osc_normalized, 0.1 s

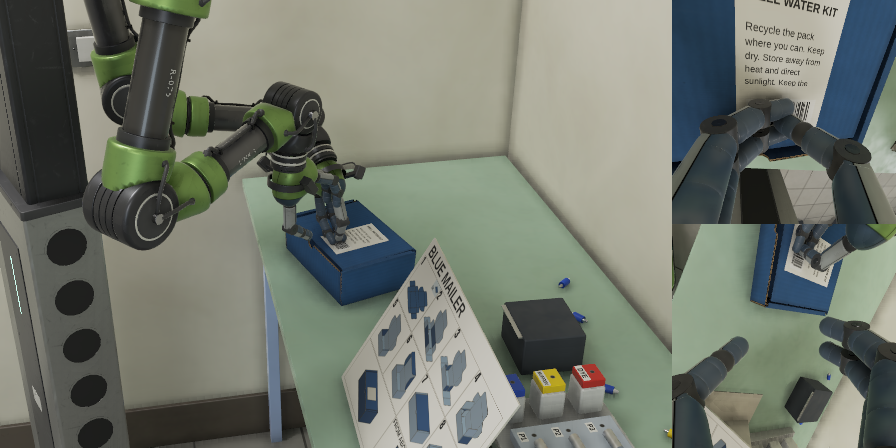R 323 -135 218, 53 17 -83, 80 23 56, 60, tips 0 -39 145, 12 38 147, -12 38 146. L 433 -23 87, 1 -29 -96, -9 -95 29, 0, tips 0 0 142, 12 0 144, -12 -1 144. Base. Camera -459 -1439 1043, 47 74 -48, 85 -53 0

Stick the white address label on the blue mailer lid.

[0.003, -0.001, -0.001, 0.000, 0.000, 0.000, 0.04, 0.000, 0.000, 0.000, 0.000, 0.000, 0.000, 0.000, 0.000, 0.000, -0.001, 0.003, 0.068, 0.010, -0.015, -0.041, 1.00, 0.000, 0.024, 0.012, 0.000, -0.021, 0.015, 0.000, -0.018, 0.010, 0.000, 0.000, 0.000]
